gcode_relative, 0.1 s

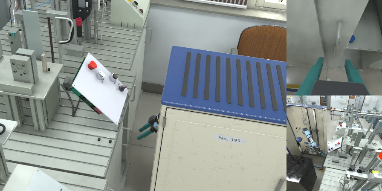R 487 -310 706, 64 0 -77, 0 -100 0, 45. Camera 350 978 2044, 8 -76 -64, -98 -16 7

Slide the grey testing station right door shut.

G91 G1 X3.1 Y-0.6 Z-2.6 A0.0 B0.0 C0.0 S41.7
